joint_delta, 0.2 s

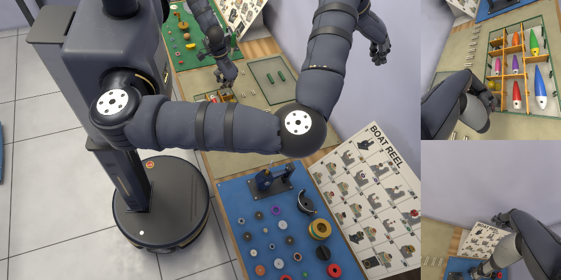R joints 101 16 -73 85 -116 97 -115, 593 -9 1282, 0 0 -100, 100 0 0, 96, tips 15 -12 123, 21 106 124, 4 106 125, -13 107 122, -28 104 102. L joints 24 79 -74 124 41 -31 23, 304 279 842, -17 5 -98, -77 62 17, 0, tips 21 -44 80, 17 -48 125, 6 -43 75, -10 -40 67, -22 -39 60. Torso joints 797. Base. Camera 229 -564 1764, 2 53 -85, 100 0 3

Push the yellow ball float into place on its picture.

Rt500500500 L563466499468640389404500t500500500i500500500m500500500r500500500l500500500 B500500500
